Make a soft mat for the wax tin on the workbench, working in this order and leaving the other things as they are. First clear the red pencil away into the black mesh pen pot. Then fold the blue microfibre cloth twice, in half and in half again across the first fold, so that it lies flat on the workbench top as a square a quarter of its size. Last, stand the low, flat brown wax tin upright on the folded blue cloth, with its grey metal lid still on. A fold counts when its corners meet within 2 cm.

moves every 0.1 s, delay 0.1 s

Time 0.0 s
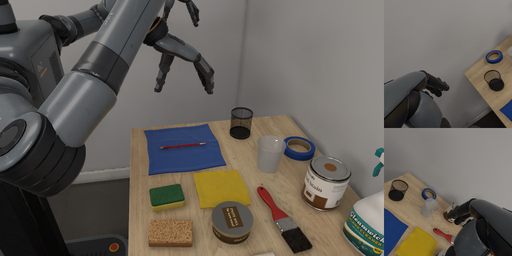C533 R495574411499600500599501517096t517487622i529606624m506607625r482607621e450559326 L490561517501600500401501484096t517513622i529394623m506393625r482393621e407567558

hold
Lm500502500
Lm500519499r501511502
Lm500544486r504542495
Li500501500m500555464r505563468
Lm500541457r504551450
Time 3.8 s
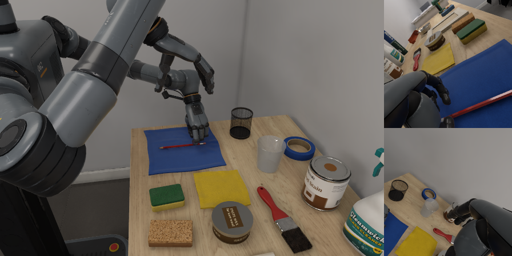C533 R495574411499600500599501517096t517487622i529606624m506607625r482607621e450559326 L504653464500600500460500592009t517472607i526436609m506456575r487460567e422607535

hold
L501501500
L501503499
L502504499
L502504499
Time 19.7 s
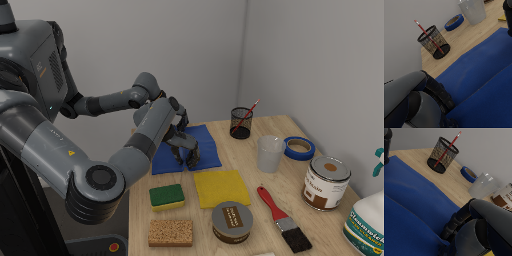C533 R494656438500600501598500519008t516533624i524557625m506557624r486558621e457595344 L486656485500600500402500481014t516470624i525438625m506440624r487443621e381638503

Rt500501499i499494499m500495500r501494500 Lt500493500i499506500m500505500r501506500
Ri499493499m500494499r501494499 Lt500493499i499506500m500505500r501506500
Rm500493499r500495499 Lt500492499i499506500m500505500r500505500
Rm500496499 Lt500496499i499507499m500506500
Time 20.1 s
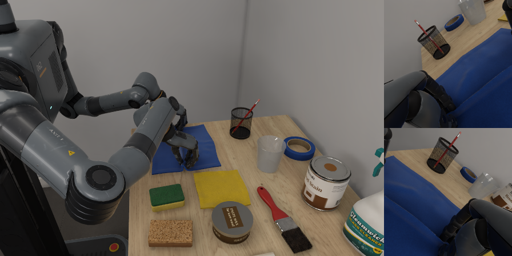C533 R494656438500600501598499519005t516532624i524553625m506554625r487551621e457595344 L486656485500600500402500481003t516465625i524444625m506445625r487449621e381638503

R499496499499500501500t501510498i500495498m500498498 L499497501i499508498m500506499
R498485499499500503500t502516496i499493497m500497497 L499486500500500502500t501491498i500506498m500502499
R499471500499500504500t502521494i499490496m500495497 L498472500499500504500t502484495i499508497m500503497
R497461499499500505500t502519494i499490496 L496461499499500506500t503478493i499511496m500505497e527498501
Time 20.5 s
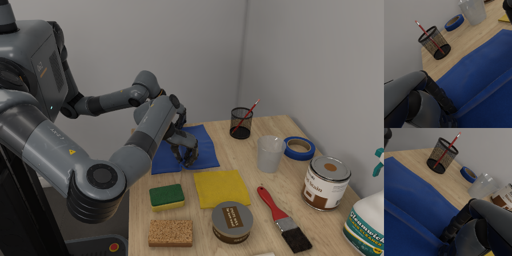C533 R494653438498600500598501519003t516532624i524551625m506553625r487548621e458594344 L486653485499600500402499481002t516466625i524448625m506448626r487452621e382638503

R492457499499500506500 L492457498499500507500t503478493m500506497e532494510
R488458498498500508500 L488457498499500508500e534493508
R488467498498500508500 L488466499499500508500e527495500
R491480498499500506500 L491480498499500506500t503478492i499512495e517497496
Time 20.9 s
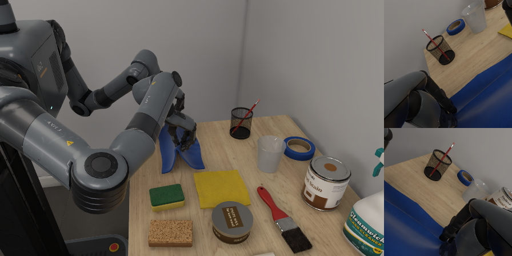C533 R490635437489599498598511519000t515536623i524552625m506553625r487548621e461587344 L482635484490599498402489481000t516464625i524448625m506447625r487452621e394637505

R493489498499500504500 L493489498499500504500m500507497e510498499
R494491499499500503500 L494490499499500503500e509497503
R494491499499500503500 L496489498499501502500e511489528
R494491499499500503500 L496490498500501502500e514471567
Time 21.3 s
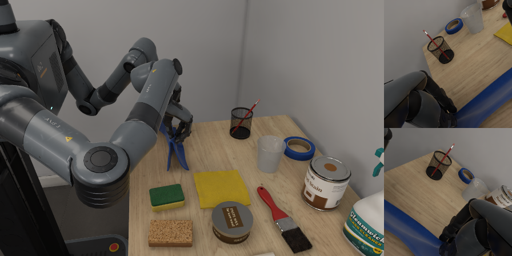C533 R487628437483598497597517519000t515536623i524552625m506553625r487548621e462584344 L479628484483598496403483481000t516464625i524447626m506447625r487452621e400635505

R494491500499500503500 L492493501500500504500e513463571
R494491500499500503500 L491494502499499505500e508476538
R492490499499500504500 L492491499498499504500e508484519
R489488496499500505500 L490487496499500505500e510475527
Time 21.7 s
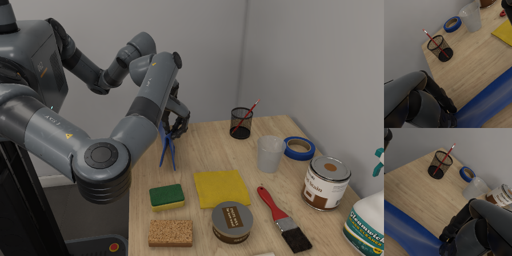C533 R484624437478598495596522519000t515536623i524552625m506553625r487548621e463583344 L476625483479598496404478481000t516464625i524447625m506447625r487452621e405624528

R490489497500500504500 L489488497499500505500e509473527
R495494499500500502500 Le504485514
L498499501
hold
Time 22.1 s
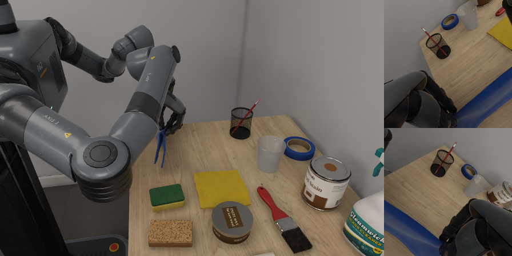C533 R480620435474596495594527519000t515536623i524552625m506553625r487548621e463581345 L472620482473596495406473481000t516464625i524447625m506447625r487452621e409615537

hold
hold
hold
hold
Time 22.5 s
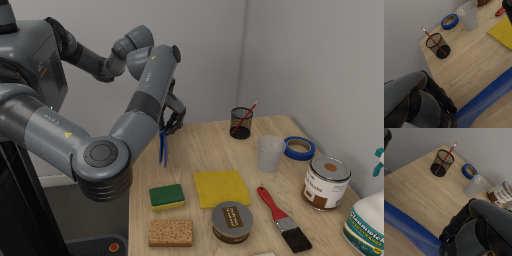C533 R480620435473596495594527519000t515536623i524552625m506553625r487548621e463581345 L472620482473596494406473481000t516464625i524447625m506447626r487452621e408615537

hold
hold
hold
hold
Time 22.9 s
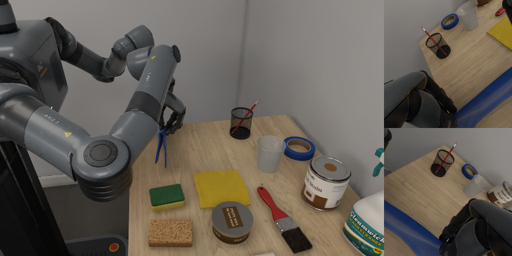C533 R480620435473596495594527519000t515536623i524552625m506553625r487548621e463581345 L472620482473596494406473481000t516464625i524447625m506447626r487452621e408615537

hold
hold
hold
hold
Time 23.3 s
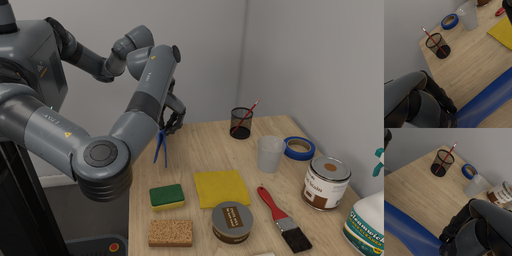C533 R480620435473596495594527519000t515536623i524552625m506553625r487548621e463581345 L472620482473596494406473481000t516464625i524447625m506447626r487452621e408615537

hold
hold
hold
hold
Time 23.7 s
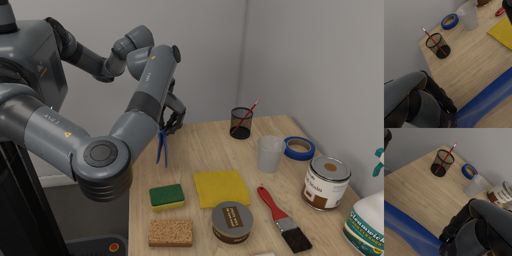C533 R480620435473596495594527519000t515536623i524552625m506553625r487548621e463581345 L472620482473596494406473481000t516464625i524447625m506447626r487452621e408615537

hold
hold
hold
hold
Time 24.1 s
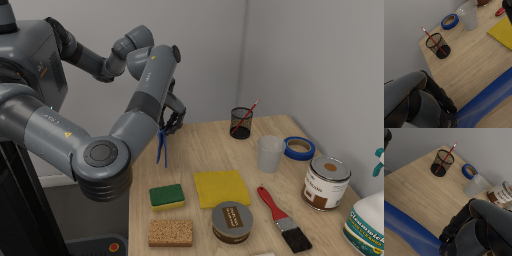C533 R480620435473596495594527519000t515536623i524552625m506553625r487548621e463581345 L472620482473596494406473481000t516464625i524447625m506447626r487452621e408615537

hold
hold
hold
hold
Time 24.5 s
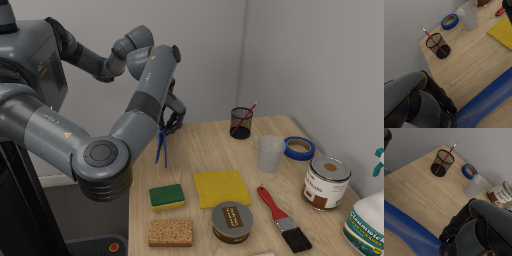C533 R480620435473596495594527519000t515536623i524552625m506553625r487548621e463581345 L472620482473596494406473481000t516464625i524447625m506447626r487452621e408615537

hold
hold
hold
hold
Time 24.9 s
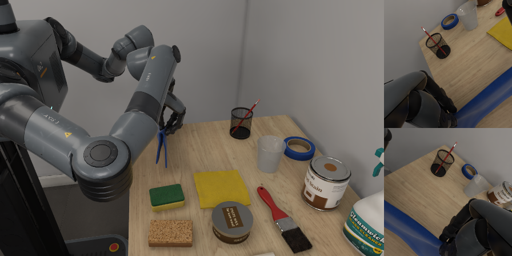C533 R480620435473596495594527519000t515536623i524552625m506553625r487548621e463581345 L472620482473596494406473481000t516464625i524447625m506447626r487452621e408615537

hold
hold
hold
hold
